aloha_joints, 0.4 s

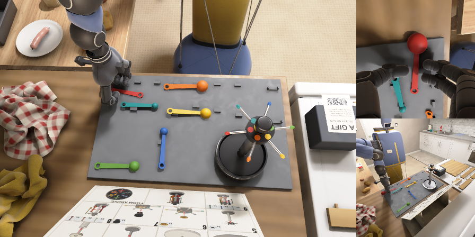R joints 124 40 -125 114 -70 18 -19, 705 -253 874, 0 -1 -100, -100 4 0, 25, tips 0 -25 158, 15 23 160, -15 23 160. Torso joints 530. Base. Camera 1040 47 1555, -37 -12 -92, -21 98 -5
[2.157, 0.706, -2.184, 1.988, -1.217, 0.310, -0.335, 0.17, 0.000, -0.025, 0.158, 0.015, 0.023, 0.160, -0.015, 0.023, 0.160, 0.530, 0.000, 0.000, 0.000]

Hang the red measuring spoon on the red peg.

[2.146, 0.705, -2.198, 1.992, -1.197, 0.291, -0.330, 0.16, 0.000, -0.025, 0.158, 0.015, 0.023, 0.160, -0.015, 0.023, 0.160, 0.529, 0.000, 0.000, -0.001]
